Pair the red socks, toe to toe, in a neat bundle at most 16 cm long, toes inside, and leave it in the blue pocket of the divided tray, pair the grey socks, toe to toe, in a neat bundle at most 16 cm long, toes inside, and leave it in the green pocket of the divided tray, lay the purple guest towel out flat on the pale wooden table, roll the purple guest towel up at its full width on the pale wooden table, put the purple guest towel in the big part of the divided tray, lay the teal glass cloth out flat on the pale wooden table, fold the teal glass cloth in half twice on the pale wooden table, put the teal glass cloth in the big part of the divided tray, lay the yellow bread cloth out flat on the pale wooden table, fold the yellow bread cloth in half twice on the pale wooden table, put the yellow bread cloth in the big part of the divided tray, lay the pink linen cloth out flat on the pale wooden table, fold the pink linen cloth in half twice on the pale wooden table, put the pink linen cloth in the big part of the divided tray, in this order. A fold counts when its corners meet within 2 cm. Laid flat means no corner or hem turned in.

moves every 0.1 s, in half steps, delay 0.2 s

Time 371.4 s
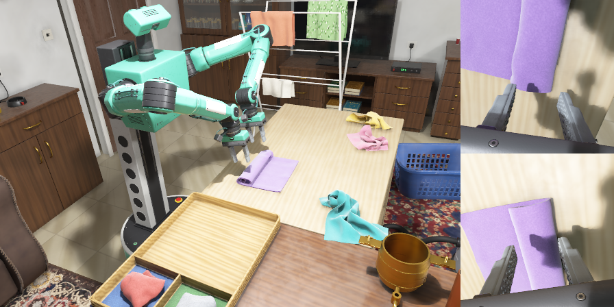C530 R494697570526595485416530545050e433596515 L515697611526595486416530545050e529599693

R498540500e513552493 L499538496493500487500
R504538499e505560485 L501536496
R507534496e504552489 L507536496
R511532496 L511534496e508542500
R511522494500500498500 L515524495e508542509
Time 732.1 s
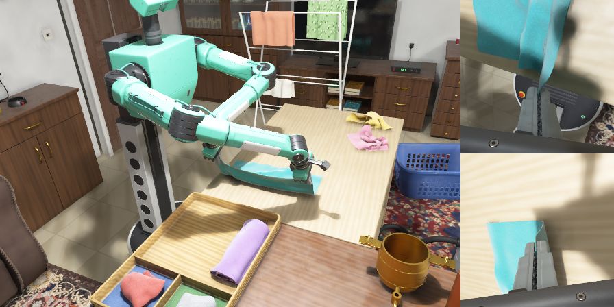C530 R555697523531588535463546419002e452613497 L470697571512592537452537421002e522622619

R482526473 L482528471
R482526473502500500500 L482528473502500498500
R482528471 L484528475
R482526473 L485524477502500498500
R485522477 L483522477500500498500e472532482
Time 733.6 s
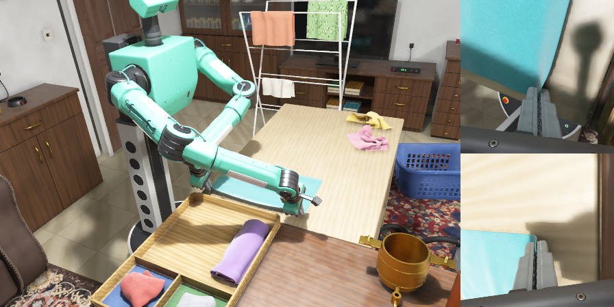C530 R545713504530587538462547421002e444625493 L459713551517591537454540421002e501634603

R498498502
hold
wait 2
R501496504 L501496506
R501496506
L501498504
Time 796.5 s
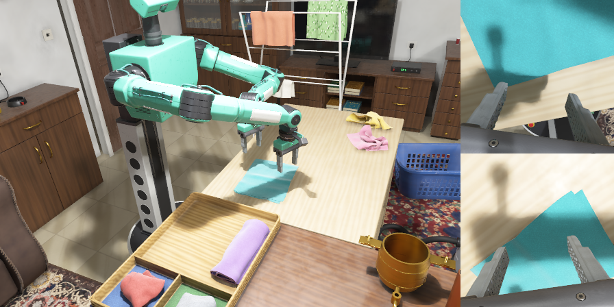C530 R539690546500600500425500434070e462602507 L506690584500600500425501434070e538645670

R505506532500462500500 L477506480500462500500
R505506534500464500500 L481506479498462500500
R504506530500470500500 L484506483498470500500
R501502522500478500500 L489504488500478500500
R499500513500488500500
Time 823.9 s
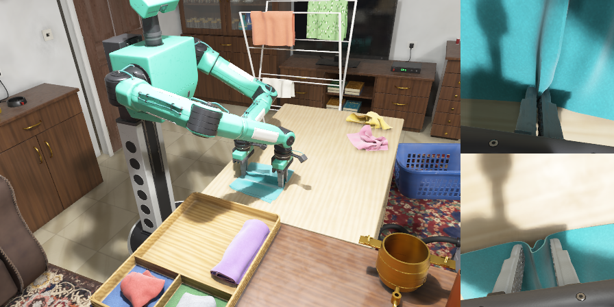C530 R536716554500600500449500414031e465617512 L497716578500600500448500414004e529661665

hold
R498502500500500500506
R498504502
hold
R498504500
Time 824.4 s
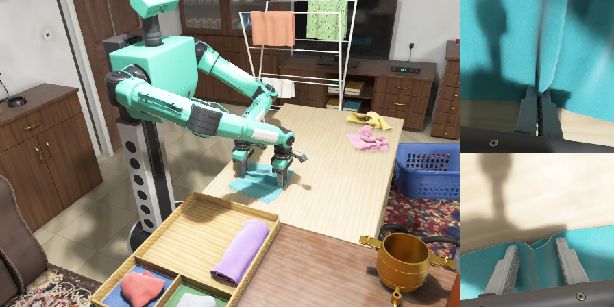C530 R536716554500600500449500414044e465617512 L497716578501600500448500414004e529661665

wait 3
R498506500
R498506500498502500506
R498504500
hold
hold
R498506500500500500506
hold
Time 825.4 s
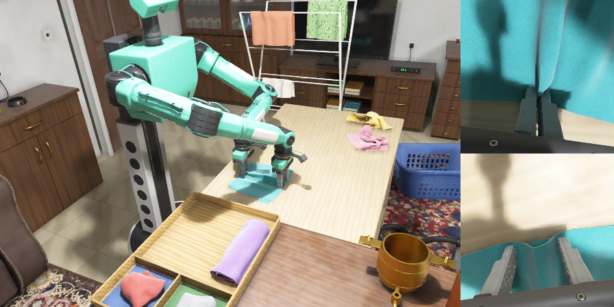C530 R536716554500600500448500414050e466617513 L497716578500600500448500414004e529661665

R498504500500500500507
hold
R498504502500500500506
hold
R498504502500500500506
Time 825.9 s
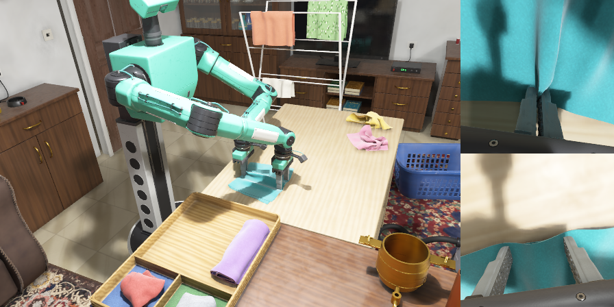C530 R536716554500600500448500414067e465617512 L497716578501600500448500414004e529661665

hold
R498506500
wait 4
R498504500500498500490
R498504500500498500490
R498504500500500500490
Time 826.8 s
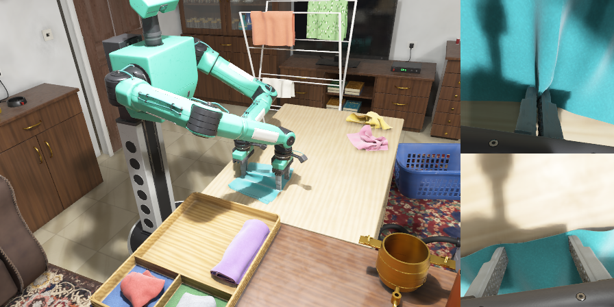C530 R536716554500600500449500414073e465617512 L497717578501600500448500414004e529661665

R497506503500500500503
R498504500500500500493
R498504500498500500490
hold
R496506501500500498503
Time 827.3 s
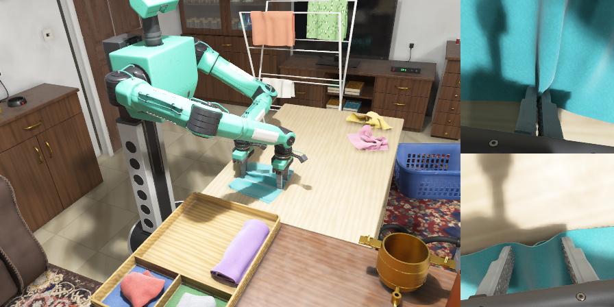C530 R536716554500600500449500414056e466617513 L497717578500600500448500414004e529661665

R496506501500500500494
R498504500500500500490
R498504502500500500490
R498506500500500500503
R498506500500500500494
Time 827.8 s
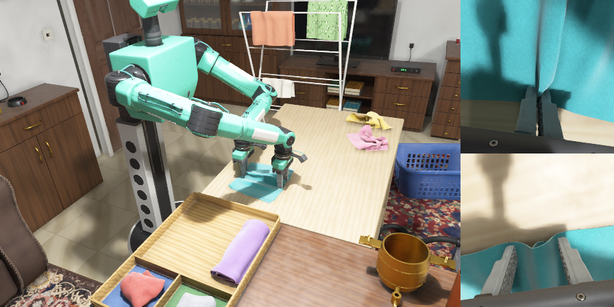C530 R536716554500600500449500414049e465617512 L497716578500600500448500414004e529661665

R496504501500500500490
hold
R498506500500500500503
hold
hold
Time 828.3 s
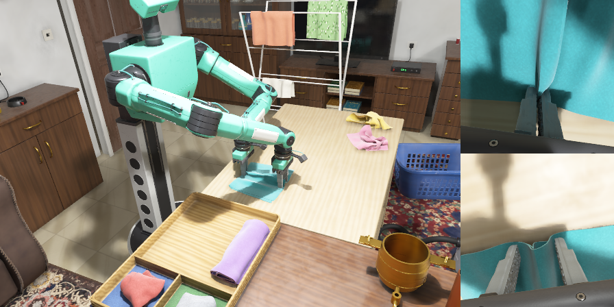C530 R536716554500600500449500414044e465617512 L497716578500600500448500414004e529661665

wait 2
R498484500
R496470499498500500495
R493464495
R487468486500500500494
R474474465502500500500
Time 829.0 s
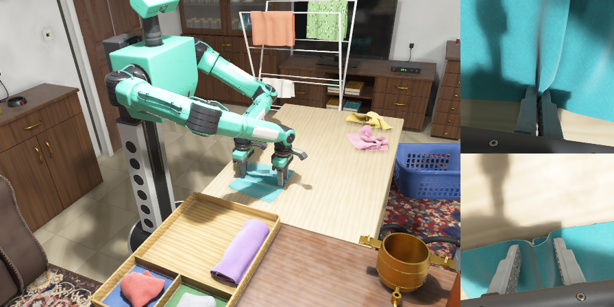C530 R535712554500600499449499414039e465614511 L497716578500600500448500414004e529661665

R462484445503500497493
R454494436
R456498436502500500494
R461508441502500500500
R466520444502500500496
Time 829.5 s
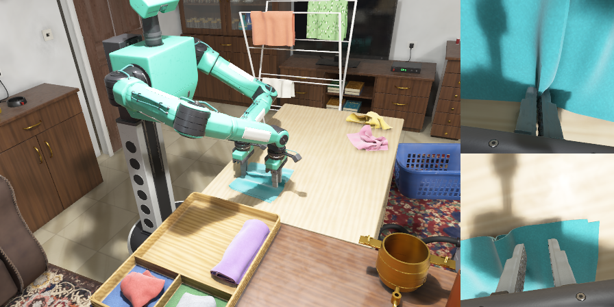C530 R526708541501600501449502414021e454611499 L497716578500600500448500414004e529661665

R470524457502500500500
R478520472e483506487
R487512488
R495504497
R498500500
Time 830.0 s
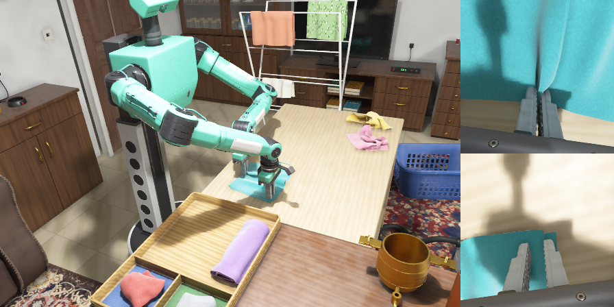C530 R520713531502600503449503414017e447612493 L497717578500600500448500414004e528661665

hold
R498498500
R495504497502502500500
R492512493502504498500
R493510495
R496502501500502500500
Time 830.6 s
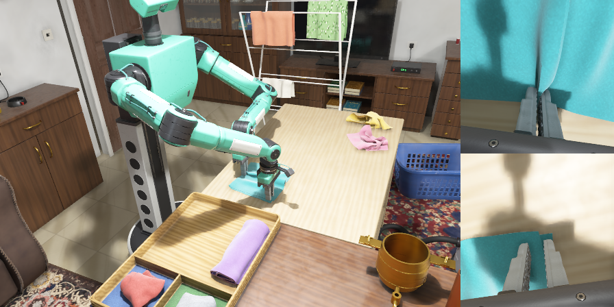C530 R519715530502600504448504415017e446613492 L497717578500600500448500414004e528661665

hold
R498498502
hold
R498502500
R500504500
R500504502
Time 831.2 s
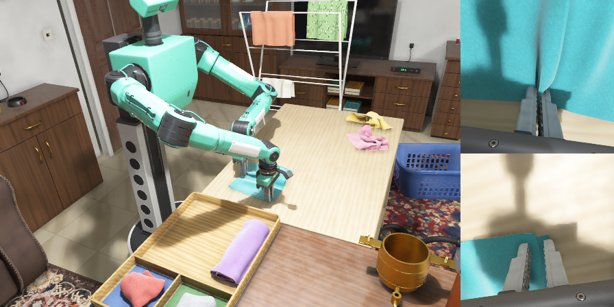C530 R519716530502600504447504415017e446613492 L497717578500600500448500414004e528661665

R498504502
R498506502498500500497
hold
R498506500500500500500
hold
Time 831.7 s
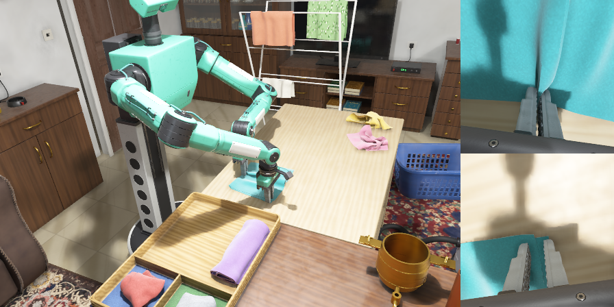C530 R519716530503600503447504415014e446614493 L497716578501600500448500414004e528661665

hold
hold
R496504501498500500505
hold
hold
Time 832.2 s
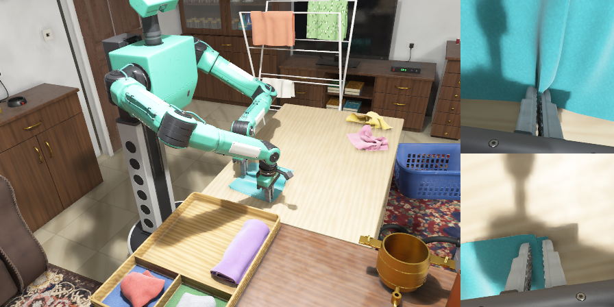C530 R519716530503600503447504415017e446614493 L497717578500600500448500414004e528661665

R498504502500500500496
hold
R494506501
R489504496500504500500
R482504494500508500500
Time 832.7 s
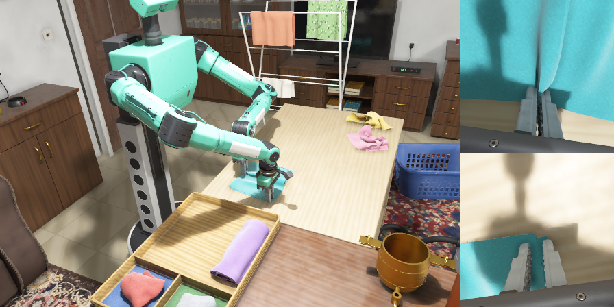C530 R519716530503600503447504415015e446614493 L497717578500600500448500414004e528661665

R480506492500510500500
R480506494500510502500
R480506494498508502504
R482506494498508500500
R480506494500508500500
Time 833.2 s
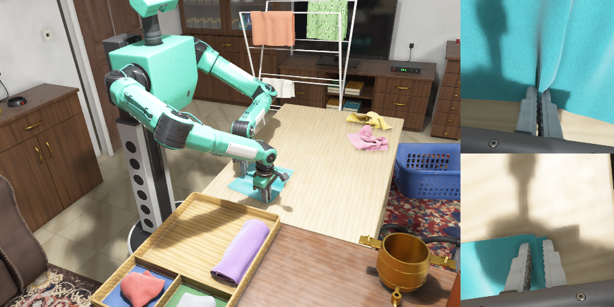C530 R516716528503600503441504419015e443613490 L497717578500600500448500414004e528661665

R480506494500510502496
R480506494500510502500
R483504496498508500497
R487504495
R489506494500500500497
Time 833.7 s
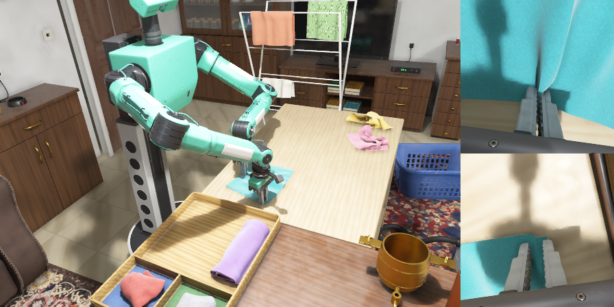C530 R512716527504600503435505424012e440613488 L497717578500600500448500414004e528661665

R491506494
R491504494500500502497
R492504493498500502500
R495504495498500500503
R498498502500500500500
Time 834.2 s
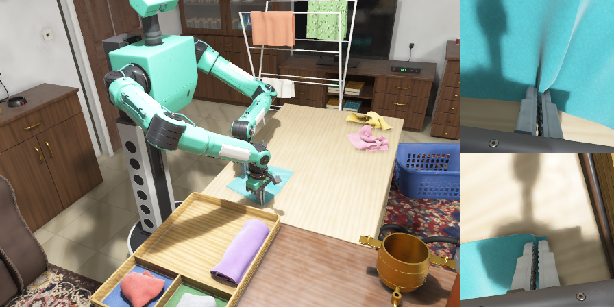C530 R510716526503600503435505424005e439613487 L497717578501600500448500414004e528661665

hold
R500500502
hold
hold
R500494500498500500506
R500486500498500500516
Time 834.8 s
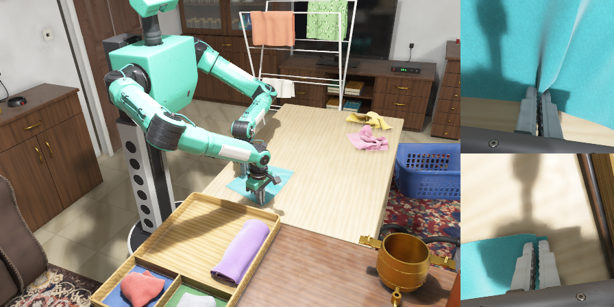C530 R510716526503600503435505424006e438613487 L497717578500600500448500414004e528661665

R505470505497498503500
R509456512497498503508
R519462523497496503500
R527480531498496502508
R538494545498496500500
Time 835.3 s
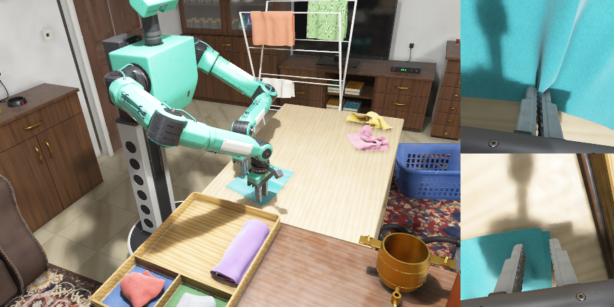C530 R513709528502600501436502423030e441609488 L497716578500600500448500414004e528661665

R549496557498496500508
R560494571498496500500
R567492576500496500504e571510565
R560494569500496500500
R546496554
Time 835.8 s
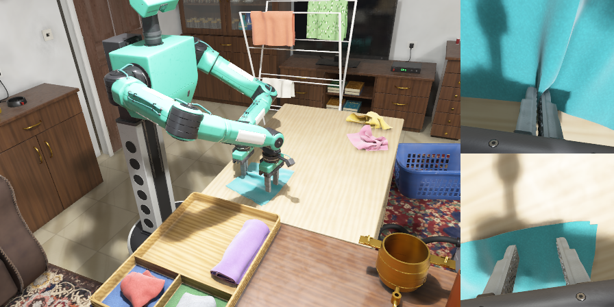C530 R526708542500600500439500421050e455611500 L497716578500600500448500414004e528661665

R525500531
hold
hold
hold
hold
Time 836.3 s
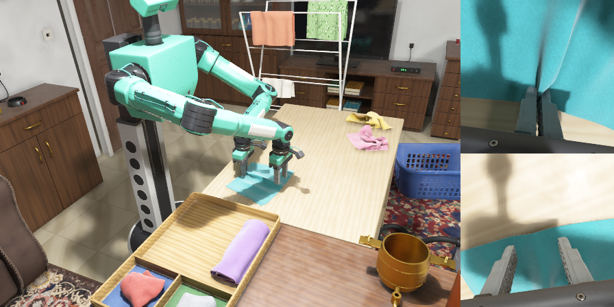C530 R533708550500600500440500420050e461612507 L497717578500600500448500414004e528661665

R493510504498498500500
R487522505
R487530505
R492526502
R496522501
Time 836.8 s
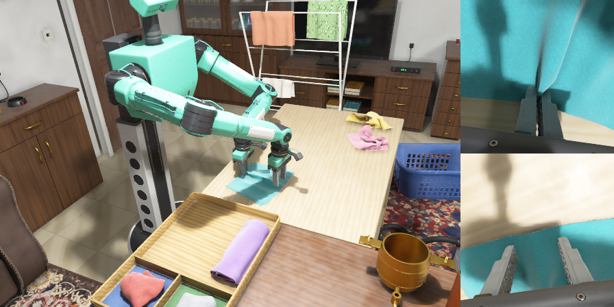C530 R531712550500600499441500420050e461614507 L497716578500600500448500414004e528661666

R498516500
hold
R498502502
R498498502
hold
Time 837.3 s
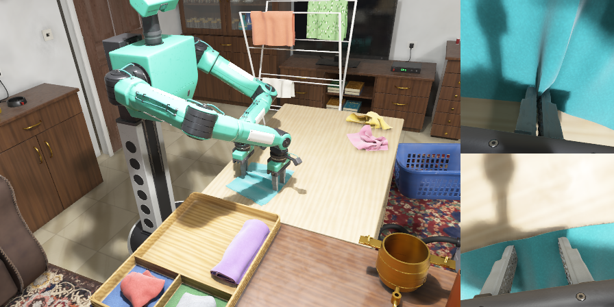C530 R531716550500600499440500420050e462616508 L497717578500600500448500414004e528661665

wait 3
R498502498502500500500
R498504498
R498506498
R498506500
R498506500
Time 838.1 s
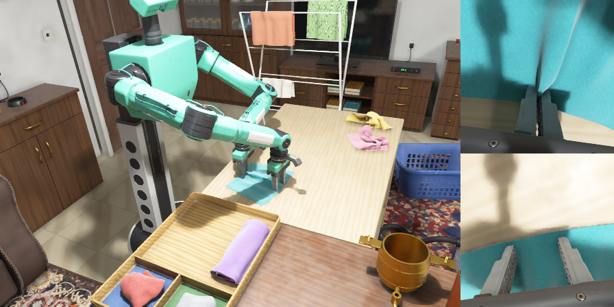C530 R531716550500600500440500420050e461617507 L497716578500600500448500414004e528661665

R498506500500500500490
R498506500500500500490
R498506500500500500504
hold
R498506500500500500490
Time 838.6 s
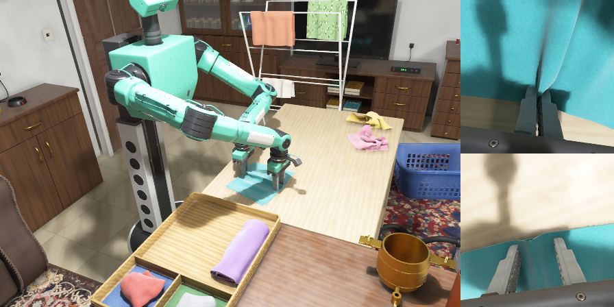C530 R531716550500600500440500420044e461617507 L497717578500600500448500414004e528661665

R498506500500500500490
R496506501
R496506501500500500504
R496506501500500500496
R496506501500500500490
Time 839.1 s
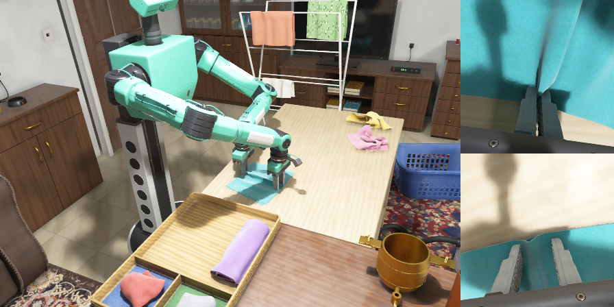C530 R531716550500600500440500420038e461617507 L497717578500600500448500414004e528661665

hold
R498506500500500500503
R498504500500500500496
hold
R496506501
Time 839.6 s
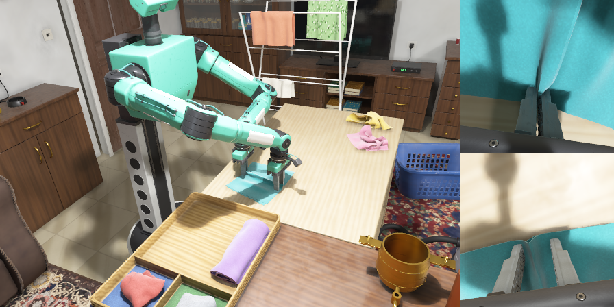C530 R531716550500600500440500420025e461617507 L497717578500600500448500414004e528661665

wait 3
R498498500500500500504
R496498501500498500506
R494500499
R493500497
R495502497
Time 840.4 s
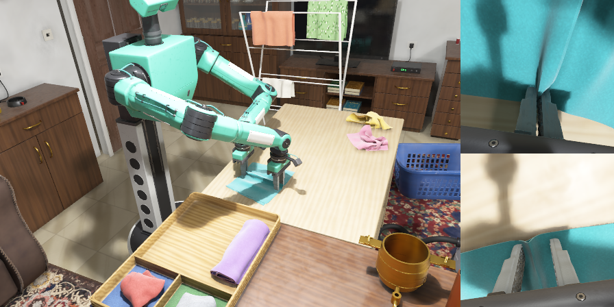C530 R531716550501600500441501420031e461617507 L497717578500600500448500414004e528661665

R498504498
hold
R498504498
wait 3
R500504500498502502500
hold
hold
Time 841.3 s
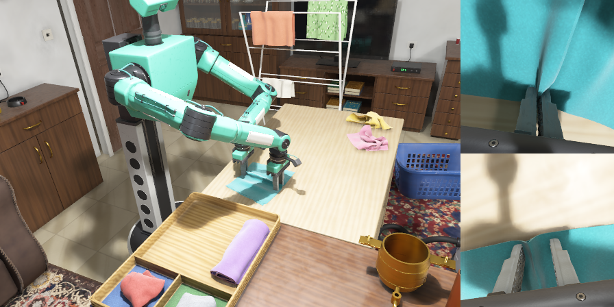C530 R531716549501600500441501420031e461617507 L497717578500600500448500414004e528661665

hold
hold
R500506500500500500490
R500504500500500500490
R498504500
R498504500498500500504
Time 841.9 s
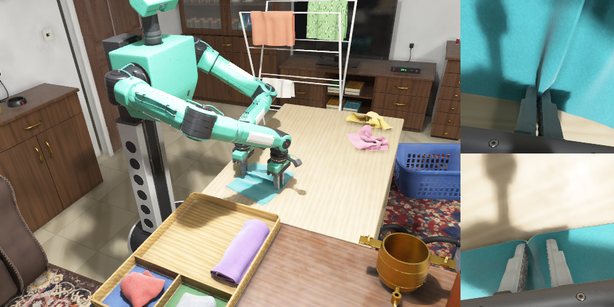C530 R531716549500600500440500420021e461617507 L497716578500600500448500414004e528661665

R498504500498500500497
R498504500500500500500
hold
hold
R496504501500500500494
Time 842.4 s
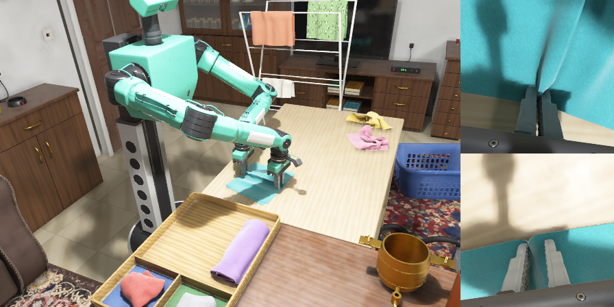C530 R531716549499600500440500420019e461617507 L497716578500600500448500414004e528661665

hold
hold
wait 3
R498506500500500500505
R498494500500500500514
R498488500500500498500
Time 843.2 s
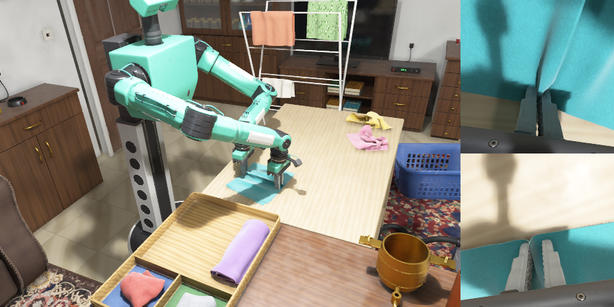C530 R531716549500600500440500420017e461617507 L497716578500600500448500414004e528661665

R499486504500502498535
R499488506500504500500
R501490506500506500500
hold
hold
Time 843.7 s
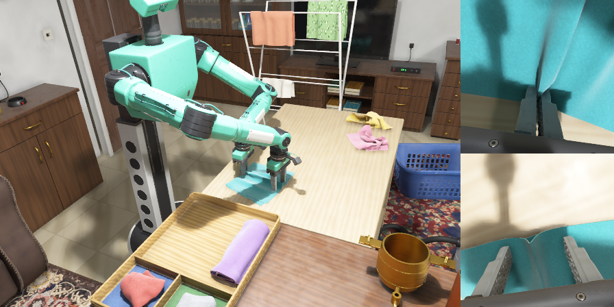C530 R531714550500600500438500422062e461616507 L497717578500600500448500414004e528661665

hold
R496506501500500500511
R494512501
R494510501
hold
hold
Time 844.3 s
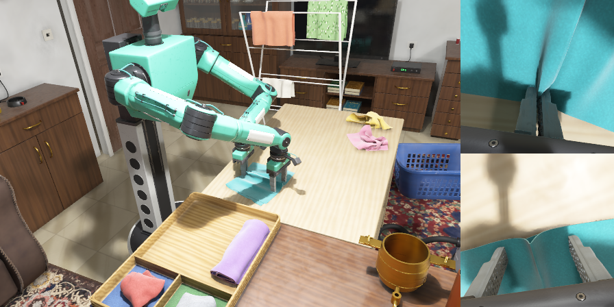C530 R531715550500600500437500422073e461616507 L497717578500600500448500414004e528661665

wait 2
R498500500
R496504501
R496506501
R496506501
R496508501500498500500
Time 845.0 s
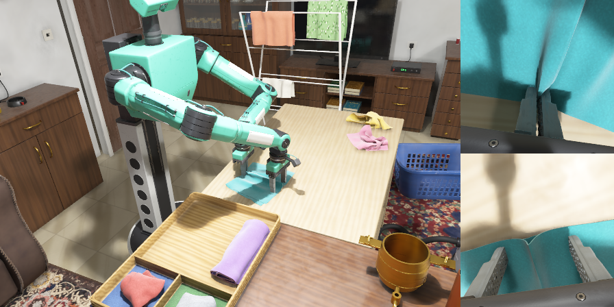C530 R530716550500600500437500422073e461617507 L497716578500600500448500414004e528661665

hold
R496506499500500500505
R493506497
R493506495500500500505
R491506494
R491506494500500502506
